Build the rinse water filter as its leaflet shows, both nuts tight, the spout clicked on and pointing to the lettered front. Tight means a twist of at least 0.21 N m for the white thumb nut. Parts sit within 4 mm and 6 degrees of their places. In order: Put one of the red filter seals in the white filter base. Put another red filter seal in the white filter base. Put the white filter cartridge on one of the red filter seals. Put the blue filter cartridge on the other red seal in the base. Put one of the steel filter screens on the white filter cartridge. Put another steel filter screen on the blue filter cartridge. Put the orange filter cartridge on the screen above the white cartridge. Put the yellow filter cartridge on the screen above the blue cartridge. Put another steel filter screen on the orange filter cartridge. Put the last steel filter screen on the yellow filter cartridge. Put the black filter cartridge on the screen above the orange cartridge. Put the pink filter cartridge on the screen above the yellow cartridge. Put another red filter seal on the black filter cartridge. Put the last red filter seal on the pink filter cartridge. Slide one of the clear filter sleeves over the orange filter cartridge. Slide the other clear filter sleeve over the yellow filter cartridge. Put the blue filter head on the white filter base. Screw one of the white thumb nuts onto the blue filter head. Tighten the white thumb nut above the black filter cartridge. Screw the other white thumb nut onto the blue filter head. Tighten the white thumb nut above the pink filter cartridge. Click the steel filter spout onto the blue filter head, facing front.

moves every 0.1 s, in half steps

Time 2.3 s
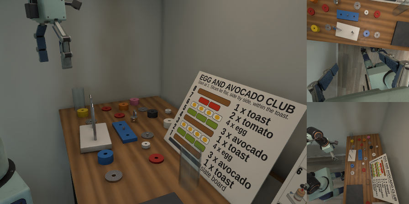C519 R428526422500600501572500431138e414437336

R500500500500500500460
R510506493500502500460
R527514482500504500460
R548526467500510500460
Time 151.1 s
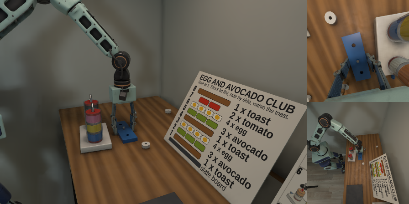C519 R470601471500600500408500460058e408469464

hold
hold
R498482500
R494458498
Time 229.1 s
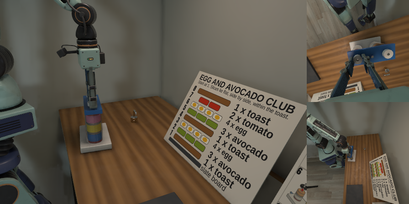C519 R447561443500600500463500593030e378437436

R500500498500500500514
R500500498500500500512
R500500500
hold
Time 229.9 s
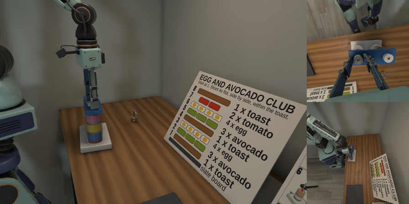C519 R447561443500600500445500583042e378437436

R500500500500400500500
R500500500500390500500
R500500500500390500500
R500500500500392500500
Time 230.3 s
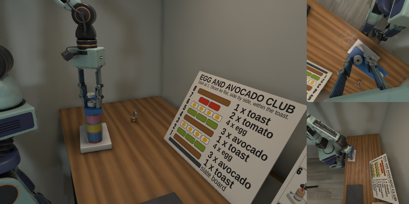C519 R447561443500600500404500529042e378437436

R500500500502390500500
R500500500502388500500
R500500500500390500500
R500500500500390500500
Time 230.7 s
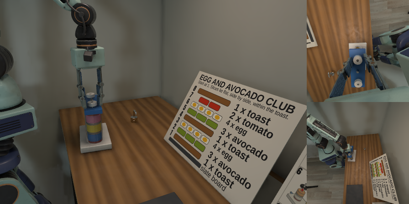C519 R447561443500600500421500439042e378437436

R500500500500390500500
R500500500500388500500
R500500500502390500500
R500500500502388500500
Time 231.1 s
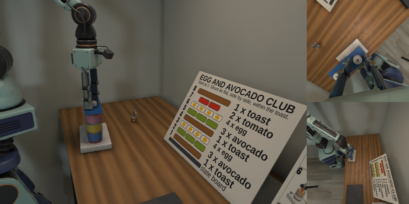C519 R447561443500600500483500401042e378437436

R500500500500390500500
R500500500500390500500
R502500500500388500500
R500500500500390500500
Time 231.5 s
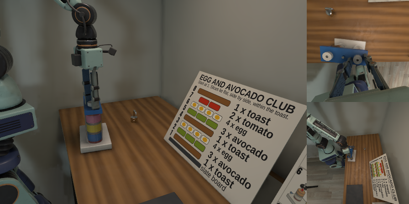C519 R447561443500600500571500429042e378437436

R500500500500392500500
R500500500502388500500
R500500500502390500500
R500500500500388500500
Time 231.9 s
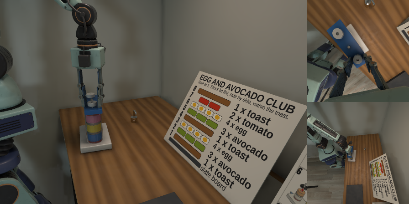C519 R447561443499600500600501505042e378437436

R500500500500388498500
R500500500502392498500
R500500500502392500500
R500500500500388500500
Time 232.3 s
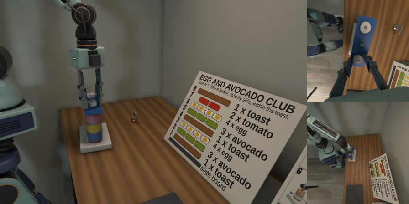C519 R447561443500600500563500578042e378437436

R500500500500398500500
R500500500500442500500
hold
R500500500500498500500
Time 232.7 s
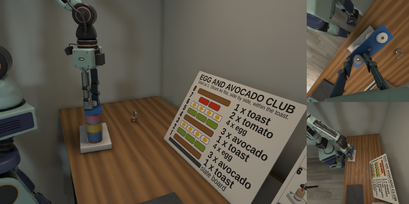C519 R447561443500600500520500598042e378437436

R500500500
hold
R500500500500500500476
hold
hold
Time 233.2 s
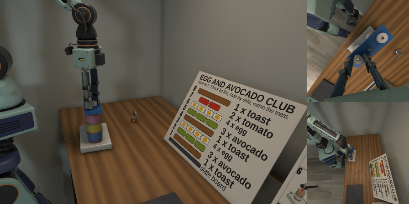C519 R447561443500600500519500598034e378437436

hold
hold
hold
R500500498500506500500
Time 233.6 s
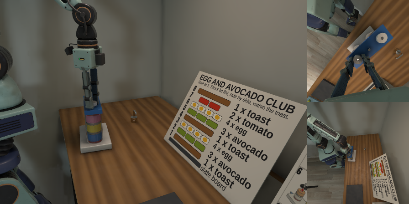C519 R447561443500600500519500598030e378437436

R500500498500524500500
R500500498500548500500
R500500498500576500500
R500500498498596500500
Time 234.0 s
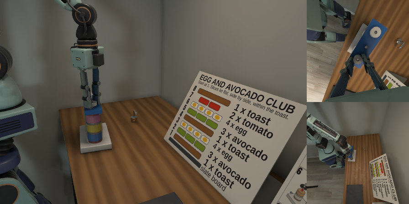C519 R447561443500600500552500585030e378437436

R500500498498602500500
R500500498498604500500
R500500498498602502500
R500500498498602502500
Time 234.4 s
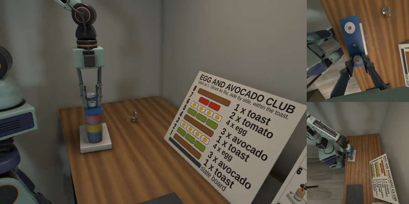C519 R447561443500600500597500524030e378437436

R500500498498604502500
R500500498500604500500
R500500498500602500500
R502500498498602502500
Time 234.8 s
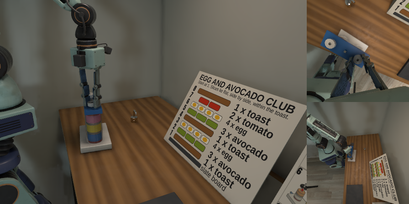C519 R447562443500600500586500448030e378437436

R502500498498604502500
R502500498500604500500
R502500498500602500500
R502500498500602500500
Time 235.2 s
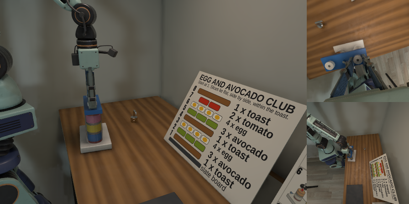C519 R447562443500600500524500403030e378437436

R502500498500602500500
R502500498498604500500
R502500498498602500500
R502500498498602500500
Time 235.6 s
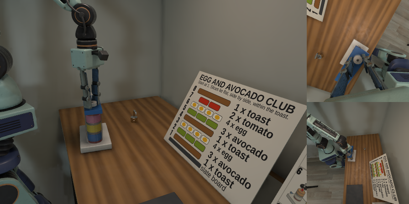C519 R447562443500600500449501414030e378437436

R502500498498604500500
R502500498498602500500
R502500496498602500500
R502500496498604500500
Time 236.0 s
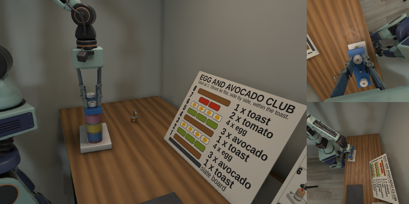C519 R447562443501600500403501476030e378437436

R502500496498602502500
R502500496498604502500
R500500496498604500500
R500500496498602500500
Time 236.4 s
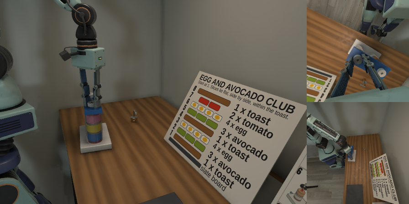C519 R447562443500600500415500552030e378437436

R500500496498602500500
R500500496498594500500
R500500498498554500500
R500500498498518500500
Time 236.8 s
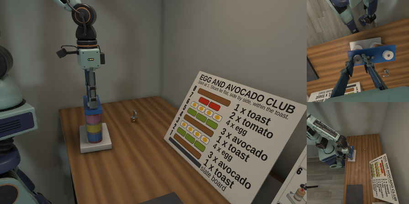C519 R447562443500600500461500592030e378437436

hold
hold
R500500498500500500515
R500500498500500500512
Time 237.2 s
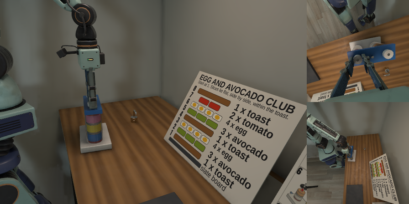C519 R447562443500600500462500593030e378437436

hold
hold
R500500500498494500500
R500500500500476500500
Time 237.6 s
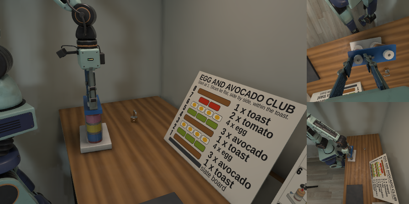C519 R447562443500600500459500591042e378437436

R500500500500450500500
R500500500500422500500
R500500500500400500500
R500500500500390500500
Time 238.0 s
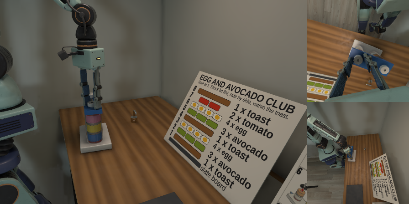C519 R447562443500600500418501557042e378437436

R500500500502390500500
R500500500502390500500
R500500500500390500500
R500500500500390500500
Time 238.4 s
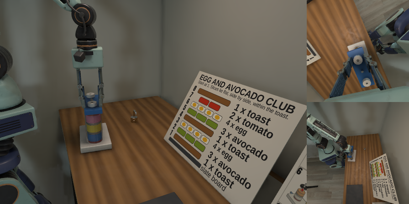C519 R447562443500600500403500477042e378437436

R500500500500388500500
R500500500500390500500
R500500500500390500500
R500500500502390500500
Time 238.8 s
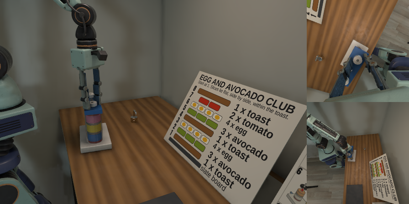C519 R447562443500600500463500407042e378437436

R500500500502390500500
R500500500500390500500
R500500500500390500500
R500500500500392500500
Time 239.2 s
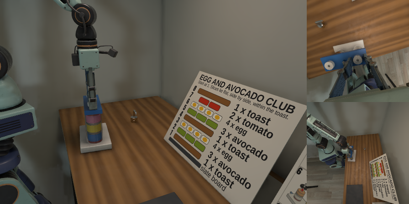C519 R447562443500600500544500410042e378437436

R500500498500388500500
R500500500500388500500
R500500500500390500500
R500500500500388500500
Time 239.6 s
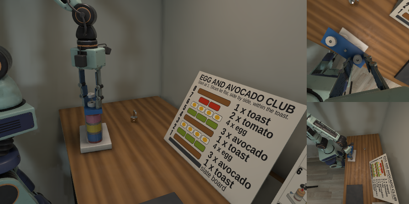C519 R447562443500600500597500474042e378437436

R500500500502390500500
R500500500502390500500
R500500500500390500500
R500500500500390500500
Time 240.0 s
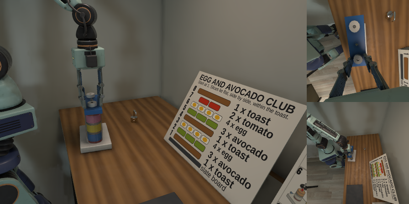C519 R447562443500600500584501555042e379437436

R500500500500400500500
R500500500500442500500
R500500500500482500500
hold
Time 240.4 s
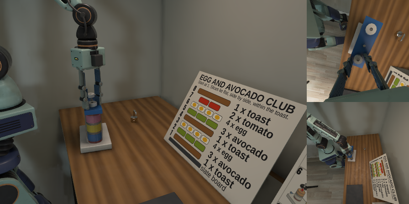C519 R447562443499600499558501581042e379437436

hold
R500500500502500500476
hold
hold
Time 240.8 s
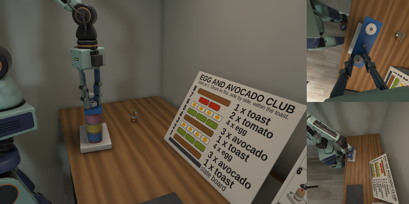C519 R447562443500600500558500581031e379437436

hold
hold
hold
R500500498498506500500
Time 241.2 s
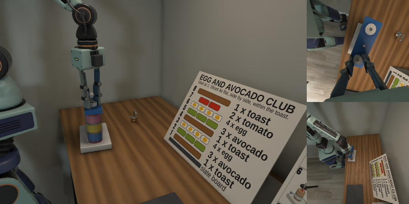C519 R447562443500600500559500581030e379437436

R500500498498524500500
R500500498498548500500
R500500498498576500500
R500500498498594500500
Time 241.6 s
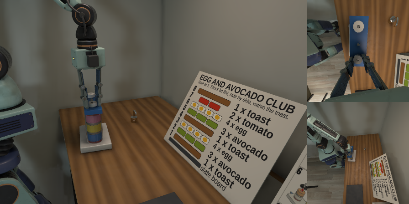C519 R447562443500600500588500547030e378437436

R500500498498602500500
R500500498498604502500
R500500500500606502500
R500500500500604502500
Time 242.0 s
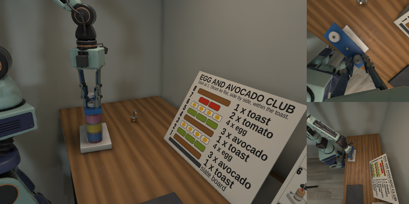C519 R447562443500600500598500480030e378437436

R502500500500604502500
R502500500500602502500
R502500498500604502500
R502500498500604502500
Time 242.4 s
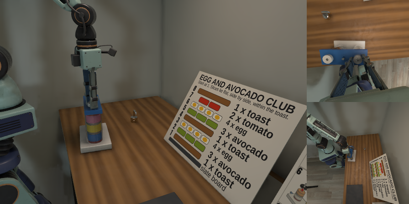C519 R447562443500600500546500411030e378437436

R502500498500604500500
R502500498500604500500
R502500498498602500500
R502500498498604500500
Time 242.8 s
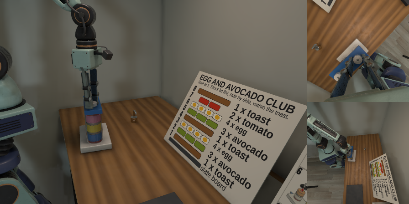C519 R447562443500600500470500405030e378437436

R502500498500604500500
R502500496498604500500
R502500496498604502500
R502500496500600502500
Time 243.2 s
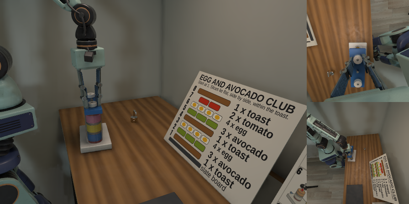C519 R447562444500600500416501446030e378437436

R502500496498592500500
R502500496498582500500
R502500496498570500500
R502500496498556500500
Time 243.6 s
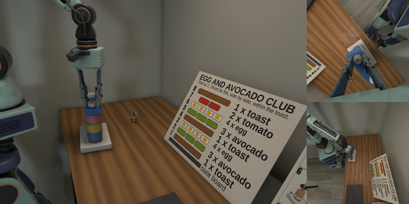C519 R447562444500600500400500510030e378437436

R502500496500542500500
R502500496500530500500
R502500496500516500500
hold
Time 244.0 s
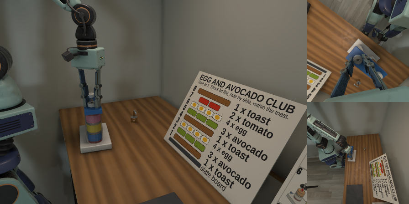C519 R447562443500600500404500527030e378437436

hold
R502500496498512500500
R502500496498522500500
R502500498500526500500
